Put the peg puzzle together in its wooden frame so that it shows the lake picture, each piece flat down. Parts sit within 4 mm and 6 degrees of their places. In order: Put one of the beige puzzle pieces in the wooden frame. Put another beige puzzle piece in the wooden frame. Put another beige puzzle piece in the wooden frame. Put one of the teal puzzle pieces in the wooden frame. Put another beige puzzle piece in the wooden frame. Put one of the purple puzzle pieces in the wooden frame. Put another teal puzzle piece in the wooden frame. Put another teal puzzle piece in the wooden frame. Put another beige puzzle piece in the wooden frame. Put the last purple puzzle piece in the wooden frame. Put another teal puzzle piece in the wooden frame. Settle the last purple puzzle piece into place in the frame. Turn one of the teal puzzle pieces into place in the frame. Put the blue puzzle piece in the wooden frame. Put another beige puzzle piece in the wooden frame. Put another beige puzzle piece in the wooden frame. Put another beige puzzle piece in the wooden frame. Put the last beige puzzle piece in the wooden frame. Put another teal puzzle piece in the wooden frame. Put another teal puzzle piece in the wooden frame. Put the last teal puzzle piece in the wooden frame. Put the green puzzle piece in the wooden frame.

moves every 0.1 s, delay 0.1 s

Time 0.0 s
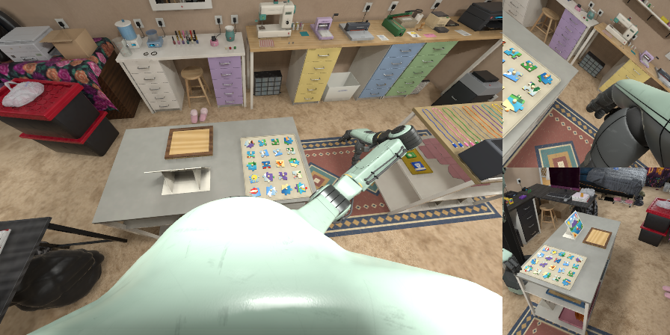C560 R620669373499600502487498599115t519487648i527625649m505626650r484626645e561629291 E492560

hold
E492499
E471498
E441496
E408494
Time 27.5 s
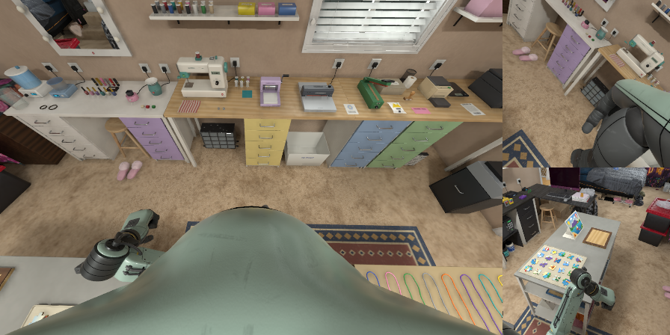C557 R405673287500600501474499596016t520532649i520581650m508553590r486548579e483665247 E500557

R500501499
B506500500
B518500500
B531500499
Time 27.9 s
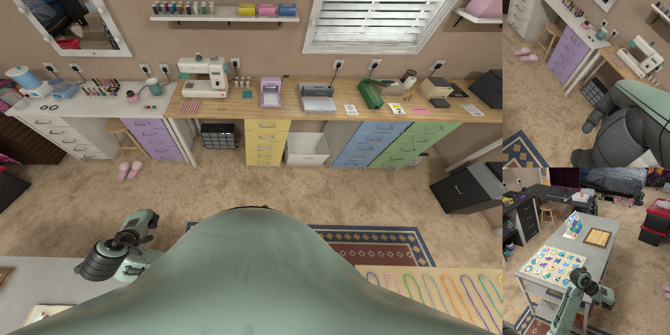C557 R405672288500600502474498596016t520532649i520581650m508553590r486548579e483665249 E500557

B542500499
B548500499
B548500499
B542500499
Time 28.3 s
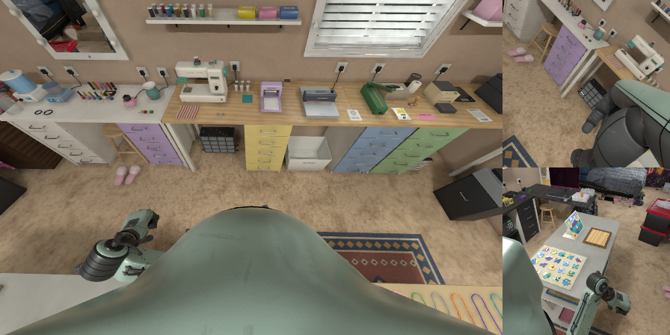C558 R405672286500600501474499596016t520532649i520581650m508553590r486548579e483665246 E500557

B533500499
B520500500
hold
B503500504
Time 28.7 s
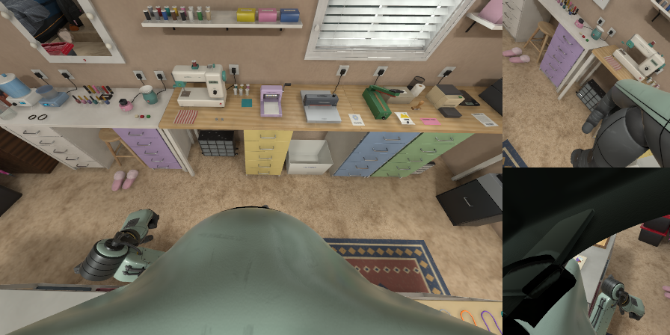C558 R405672286500600501474499596016t520532649i520581650m508553590r486548579e483665246 E500557

B506500508
B511500512
B516500516
B521500520
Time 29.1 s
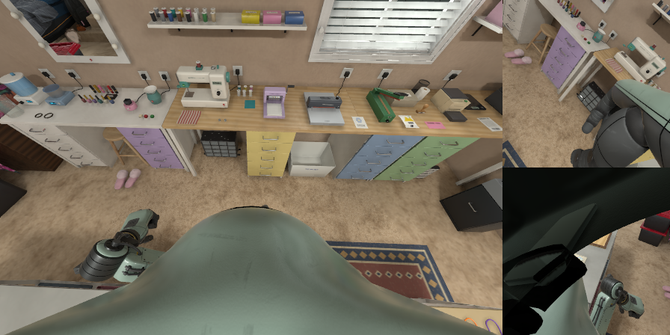C557 R405672287500600501474499596016t520532649i520581650m508553590r486548579e483665247 E500557

B524500524
B528501528
B532501532
B535501534
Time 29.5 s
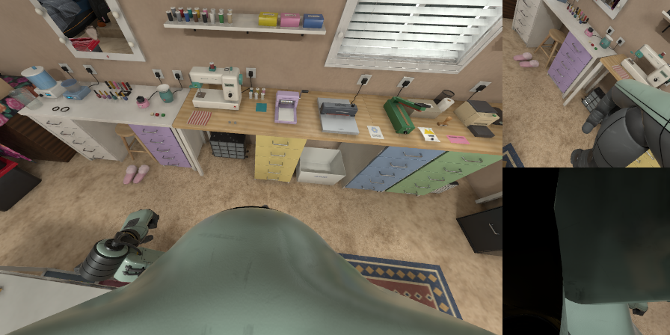C557 R405672287500600501474498596016t520532649i520581650m508553590r486548579e483665248 E500557

B539501537
B543501541
B546502545
R499503500 B549502549
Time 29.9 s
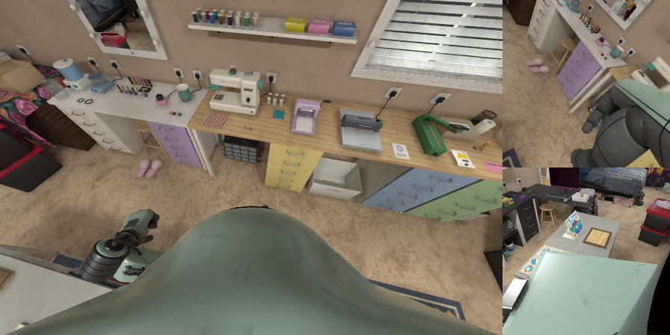C557 R405672287500600501474499596016t520532649i520581650m508553590r486548579e482665247 E500557

B552502550
B554503552
B556503555
B559503556
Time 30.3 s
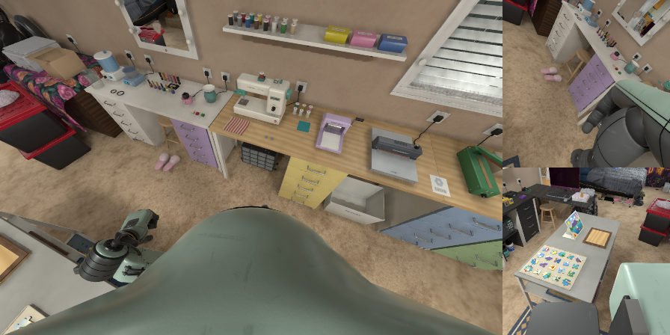C557 R404672287499600501474499596016t520532649i520581650m508553590r486548579e482665247 E500557

B561503558
B562504561
B563504562
B564504561
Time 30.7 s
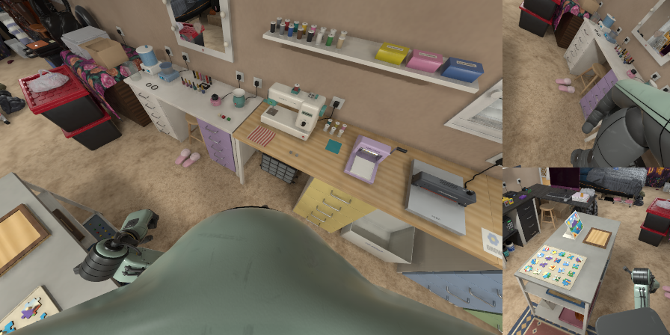C557 R404672287499600501474499596016t520532649i520581650m508553590r486548579e482665247 E500557

B565504562
B567504564
B567504564
R499499492 B566505565
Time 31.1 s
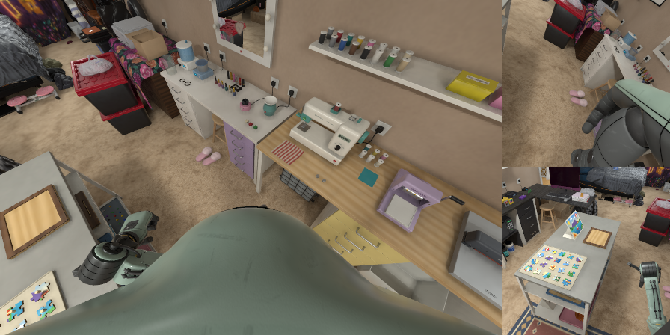C558 R404672284499600501474499596016t520532649i520581650m508553590r486548579e482664242 E500557

B566505564
B566504561
B565504560
B564504561
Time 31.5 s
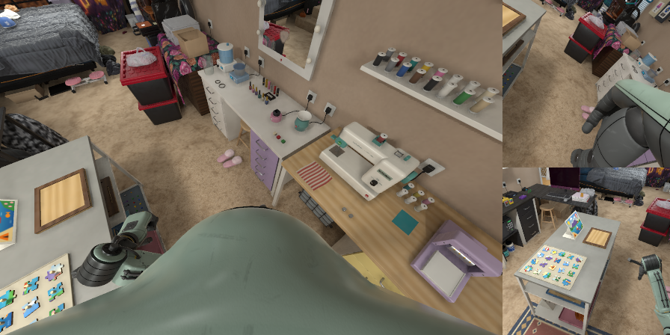C558 R404672284499600501474499596016t520532649i520581650m508553590r486548579e481664243 E500557

B563504560
B561504558
B559504556
B556504554
